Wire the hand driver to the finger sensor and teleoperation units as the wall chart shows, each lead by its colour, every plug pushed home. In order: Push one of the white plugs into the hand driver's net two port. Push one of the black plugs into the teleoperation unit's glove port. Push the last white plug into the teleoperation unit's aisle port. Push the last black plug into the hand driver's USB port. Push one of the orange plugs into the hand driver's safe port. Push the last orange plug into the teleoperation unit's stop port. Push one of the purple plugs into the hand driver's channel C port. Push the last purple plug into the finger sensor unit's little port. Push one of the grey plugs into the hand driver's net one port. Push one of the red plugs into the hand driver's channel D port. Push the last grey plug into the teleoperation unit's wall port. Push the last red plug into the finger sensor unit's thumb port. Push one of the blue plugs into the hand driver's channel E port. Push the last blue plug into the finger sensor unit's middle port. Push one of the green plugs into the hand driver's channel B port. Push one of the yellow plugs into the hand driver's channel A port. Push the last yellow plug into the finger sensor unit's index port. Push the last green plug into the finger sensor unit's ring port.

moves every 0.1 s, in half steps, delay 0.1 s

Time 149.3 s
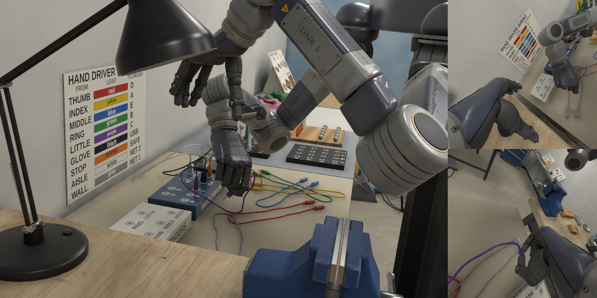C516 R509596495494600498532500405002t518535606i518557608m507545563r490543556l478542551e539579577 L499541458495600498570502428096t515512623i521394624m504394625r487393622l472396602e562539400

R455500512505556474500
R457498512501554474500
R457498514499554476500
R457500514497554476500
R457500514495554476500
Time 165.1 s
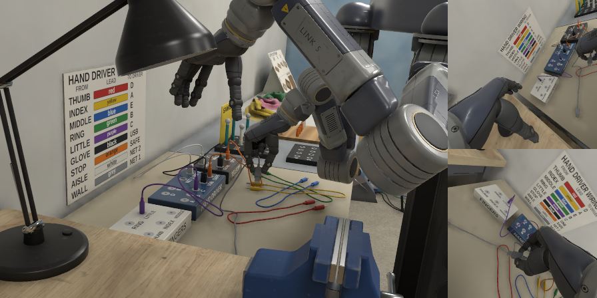C516 R527589527501600510401500515004t516533624i515560626m507544565r490542557l478542552e585596560 L499541459495600498570502428096t515512623i521394624m504394625r487393622l472396602e562539400

R488490533516504497500t501509498i502490497e508496468
R488490535516504497500t500507498i501491497e502496472
R488490535518504497500r500500501e497496476
R474490541522504497500t500509498i501490497
R439492553536506494500t501508498i501492498
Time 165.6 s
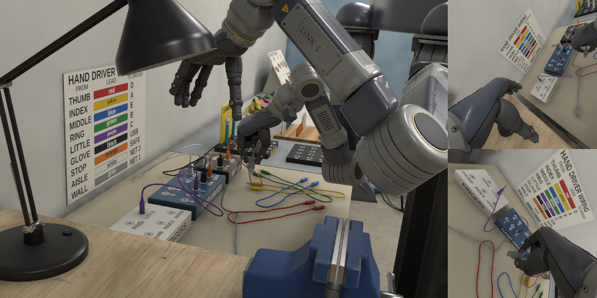C516 R523587537505596526402500519004t516533625i516559626m507544565r490542558l478542552e587595552 L499541458495600498570502428096t515512623i521394624m504394625r487393622l472396602e562540400

R410494565547508490500t501510497i501491497
R398496567549510489500t501511497i502489497m500501499r500500499
R396496566547508490500t501512497i502487496m500501498l500500499
R396498566545506490500t501513496i502486495r500501498
R400510567538506492500t501514495i502485494
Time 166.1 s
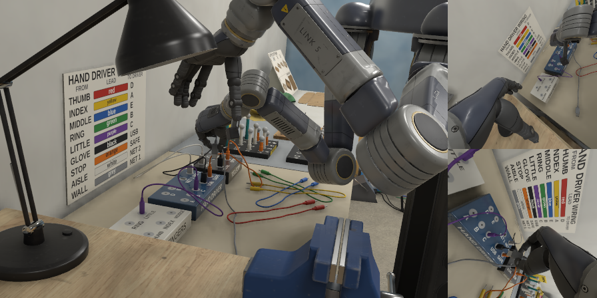C516 R495585557520573565404501527004t516533625i516559626m507545563r490543557l478542551e572588536 L499541458495600498570502428096t515512623i521394624m504394625r487393622l472396602e562540400

R411538561528504496500t502515495i503484494
R429564548518502497500
R463578526508500500500t501515495
R487574509i502485495e511510513
R500554504t501513496i502487496
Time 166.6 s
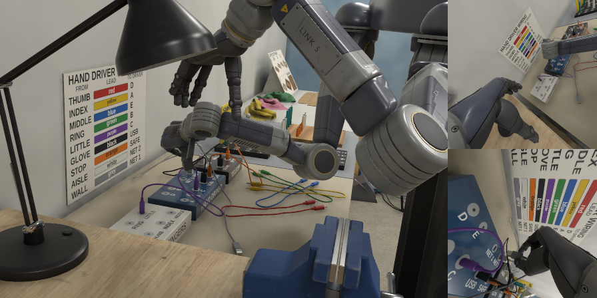C516 R480599567524561575405501530004t516533624i516559626m507545563r490543556l478542551e565587537 L499541459495600498570502428096t515512623i521394624m504394625r487393622l472396602e562540400

R502530502t501512497i502488496
R502512500t500507498i501492497
hold
Ri501492498m500500501r500499501l501500501
hold
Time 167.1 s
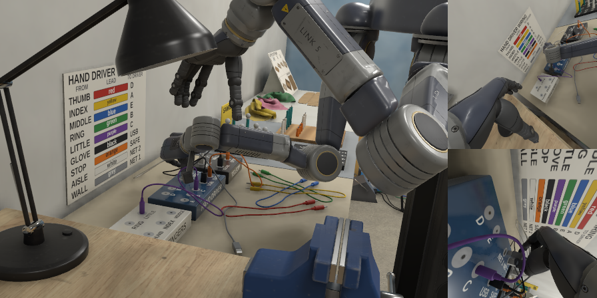C516 R480604567523562575405500530005t516533625i516559626m507545563r490543556l478542551e567589539 L499541458495600498570502428096t515512623i521394624m504394625r487393622l472396602e562540400

R502500502500500500500
R500504502
R500506502502502500500
R502506502m500499501r500500501l500499501
R502508502
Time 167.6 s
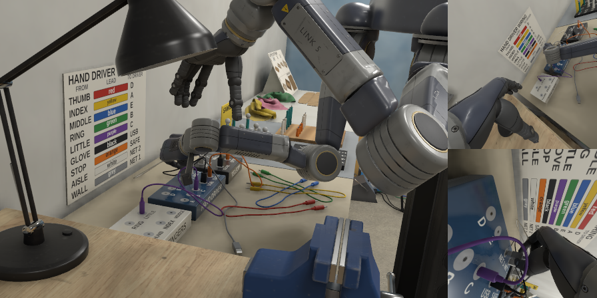C516 R479606567524561576405499531005t516533624i516559626m507545564r490542557l478541552e567589539 L499541458495600498570502428096t515512623i521394624m504394625r487393622l472396602e562540400

R502508502
R502506502
R502504502
R502504502t501508498i501491497
R502504502t501510497i501490496r499500499l500501499
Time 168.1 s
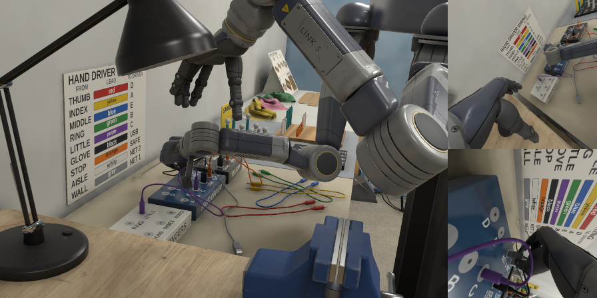C516 R479607567524561576405499531004t515533624i516559626m507544565r490542558l478541553e567589539 L499541458495600498570502428096t515512623i521394624m504394625r487393622l472396602e562540400

Rt502511497i502488496m499501499
Rt502513496i502487495r500501498
Rt502514496i502486495m500501498l500500499
Rt503520493i503480492m500500499
Rt505529488i506471487l501500500
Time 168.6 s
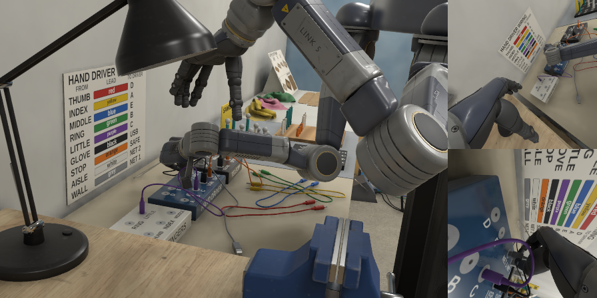C516 R479607567524561576405499531004t515533624i516559626m507545563r490543556l478541551e567589539 L499541458495600498570502428096t515512623i521394624m504394625r487393622l472396602e562540400

R504504502t505530487i506471486l501500500
R504510502
R504514504
R504516504t503529487i506470485
R504520504
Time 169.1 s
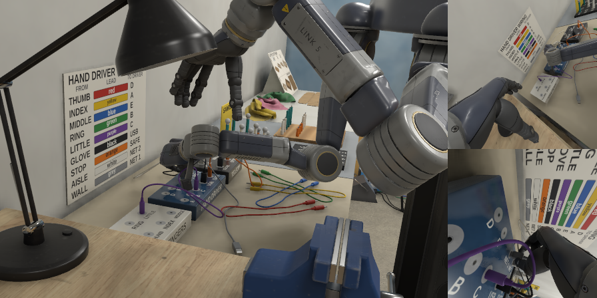C516 R479609567523561576405499530003t515534624i516559626m506545563r490543556l478541551e567589540 L499541458495600498570502428096t515512623i521394624m504394625r487393622l472396602e562540400

R506522506
R508522506
R504522506
R502522508
R504520508
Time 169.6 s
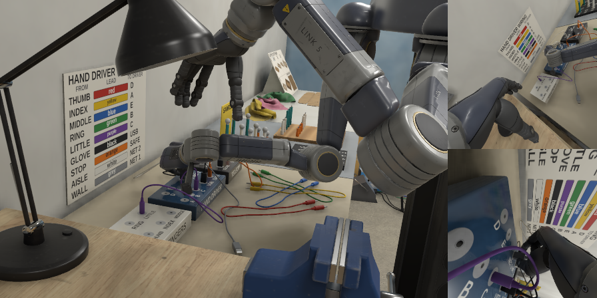C516 R479611567523561576405498530002t511535623i516559626m506545563r490543556l478541551e567589540 L499541458495600498570502428096t515512623i521394624m504394625r487393622l472396602e561540400

R506520508
hold
hold
hold
R504510506
R502502504
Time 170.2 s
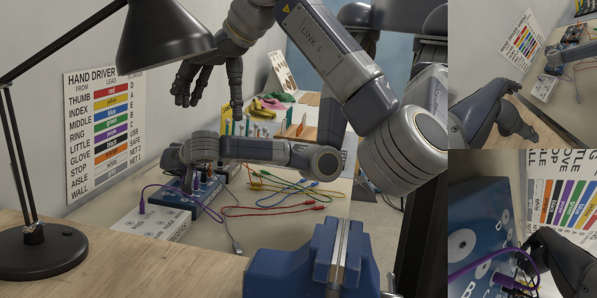C516 R479611567523561576405498530002t510535623i516559626m506545563r490543556l478541551e567589540 L499541458495600498570502428096t515512623i521394624m504394625r487393622l472396602e561540400

R502500504
R504498504
R504498504
hold
hold
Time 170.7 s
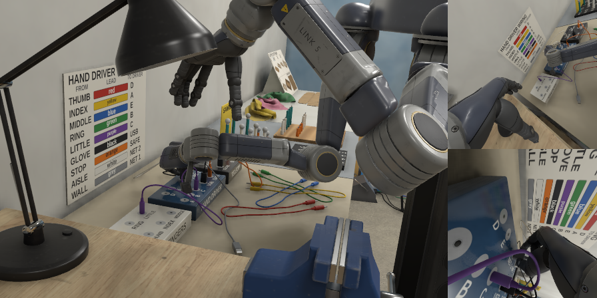C516 R479610567524561576405499531003t512535624i516559626m506545563r490543556l478541551e567589540 L499541458495600498570502428096t515512623i521394624m504394625r487393622l472396602e561540400

Rt505526489i505472487m500500499
Rt502512496i502487495
Rt500499500i500501500m500500501
Rt500498500i500502500m500500501
Rt500497500i500503500
Rt500497500i499503500
Rt501494500i499506499m500499503r500499502l500499502
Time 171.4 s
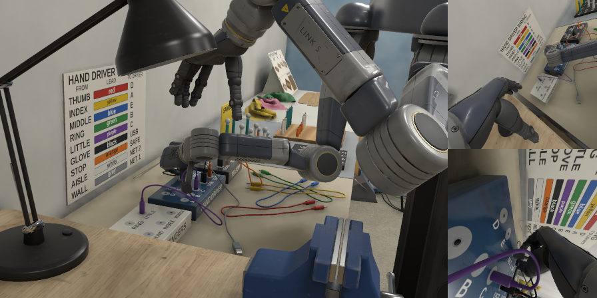C516 R480610567524561576405500531007t512532624i516562626m506545564r490543556l478541551e567589540 L499541458495600498570502428096t515512623i521394624m504394625r487393622l472396602e562540400

Rt502496500i499504499m500500504r500500504l500499503
Rm500499507r500499505
Rm500500504r500499503l501499505
Rm500501504r500497504
R498490492t501500501m500500502r500498504l500499504
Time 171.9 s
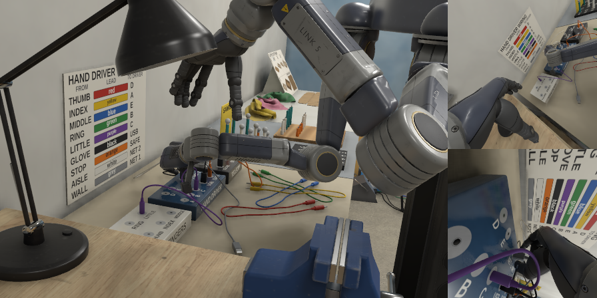C516 R480610567524561576405500531014t514527624i515567625m507544570r490541562l479540557e567589540 L499541458495600498570502428096t515512623i521394624m504394625r487393622l472396602e562540400

R493476478m500500502
R490450467m500500502
R492420468r500500501
R501402484m500500502l501500501
R514398505e485480473
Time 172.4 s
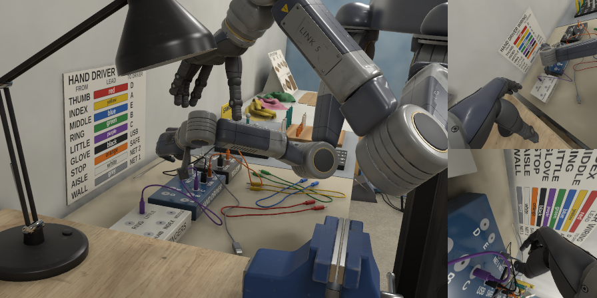C516 R478594560524561576405499530014t515527625i515567625m507544573r490540565l478539559e562585534 L499541458495600498570502428096t515512623i521394624m504394625r487393622l472396602e562540400

R535418528
R552448545
R550472545
R534486532
R519496517
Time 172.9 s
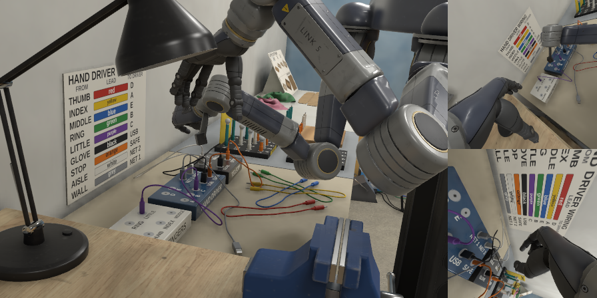C516 R488580569524561575405499530013t515527625i515567625m507544574r490540566l479539560e566587535 L499541459495600498570502428096t515512623i521394624m504394625r487393622l472396602e562539400

hold
hold
hold
hold
B495502500
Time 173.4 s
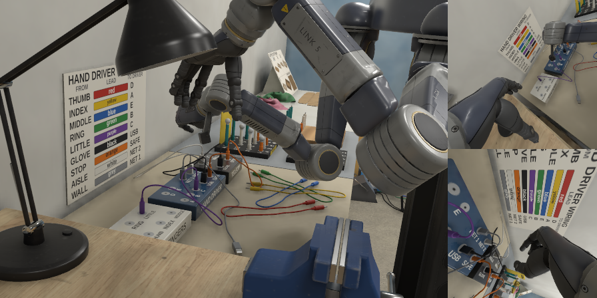C516 R489580569524561576405500531013t515527625i515567625m507544574r490540566l479539560e566587536 L499541458495600498570502428096t515512623i521394624m504394625r487393622l472396602e562540400

B485507500
R506498500500500500500 B472514499
R512494499 B460520499
R512492497 B452523499
B449524500
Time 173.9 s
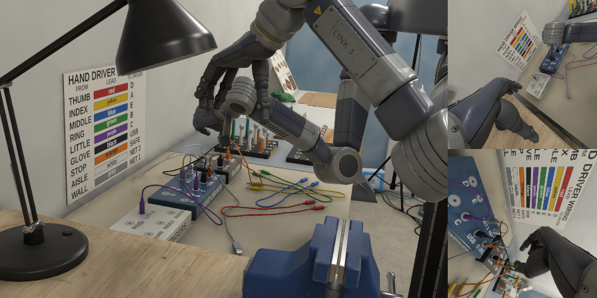C516 R504580565525561575405500531013t515527625i515567625m507544574r490540566l479539560e579587532 L514541454495600498570501428096t515512623i521394624m504394625r487393622l472396602e574539396

B450524499
B455522499
B464518499
B475512500
B488506500
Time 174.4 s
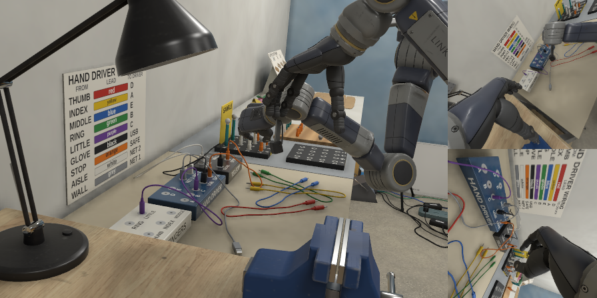C516 R531580556524561576405499531013t515527625i515567625m507544574r490540566l479539560e608587522 L541541445495600498569502428096t515512623i521394624m504394625r487393622l472396602e602539387

hold
hold
hold
hold
hold
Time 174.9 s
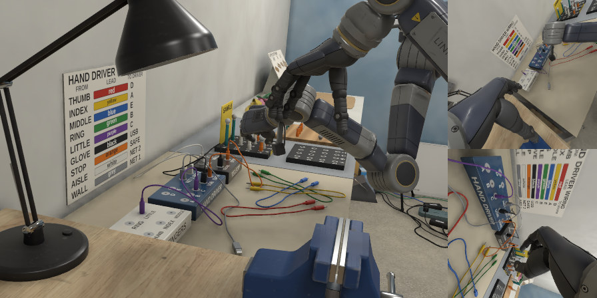C516 R530581557525561575405500531013t515527625i515567625m507544574r490540566l479539560e608587522 L540541446496600498569501428096t515512623i521394624m504394625r487393622l472396602e603539387

hold
hold
hold
hold
hold
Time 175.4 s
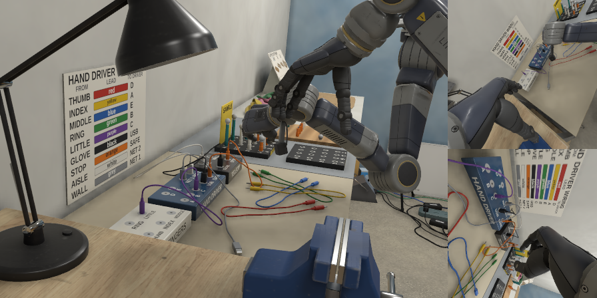C516 R531580556525561575405500531013t515527625i515567625m507544574r490540566l479539560e609587522 L541541445495600498569502428096t515512623i521394624m504394625r487393622l472396602e603540387

Rt500498500i500503501
Rt500488502i499514503
Rt500474501i499525501
Rt500469500i500529499
Rt500472497i501525496
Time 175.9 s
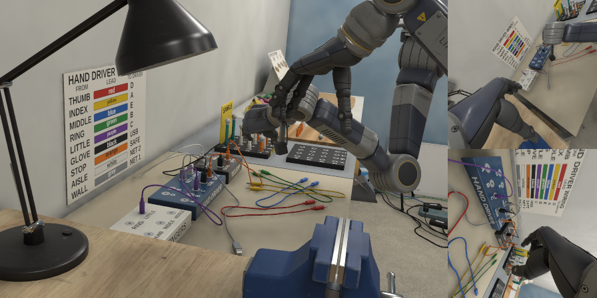C516 R531580556525561575405500531048t515505626i514591627m507544574r490540566l479539560e609587522 L541541445495600498569502428096t515512623i521394624m504394625r487393622l472396602e603540387

hold
hold
hold
hold
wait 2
R526506503500508500500t501511501i500493501
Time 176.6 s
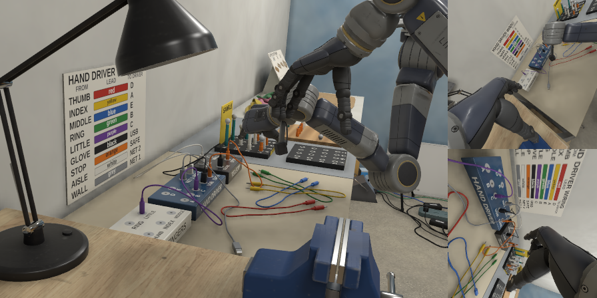C516 R531580556525561575405500531071t515488623i515604624m507544574r490540566l479539560e609587522 L541541445495600498569502428096t515512623i521394624m504394625r487393622l472396602e603540387

R554516505502520500500t501516501i500488501
R586528507502538498500t500514499i500488501
R610542510504554496500t500510494i500493499e536510508
R612562510504562496500t500511487i500492490e542504492
R600580509504564496500t501510484i500490485e537496474
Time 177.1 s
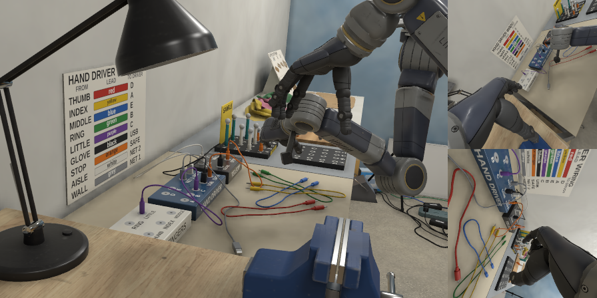C516 R553588558548559565420500560045t515507621i515590626m507544574r490540566l479539560e618590525 L541541445495600498569502428096t515512623i521394624m504394625r487393622l472396602e603539387

R566596510502558496500t501510488i501490483e520484455
R534604508502546496500t501512494i501491490e497472442
R514582503500526496500i501490496e492472454
R506550500t501511499i501490499e496482472
R504524500t500502499i500499499
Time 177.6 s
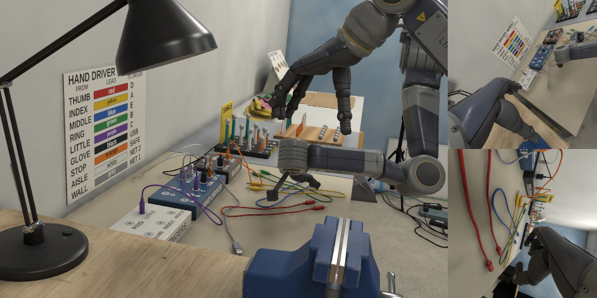C516 R566611558572555542450500586019t517524607i517572608m507544574r490540566l479539560e620585514 L541541445495600498569502428096t515512623i521394624m504394625r487393622l472396602e603539387

Rt500502498i501496498m500499498r500501499l500500498
Rt500498500i501495500m500499500r500500501l499500500
Rt500500501i500496501l500500501
Rt500502501i500497501l500500501
Rt500502500i500499500
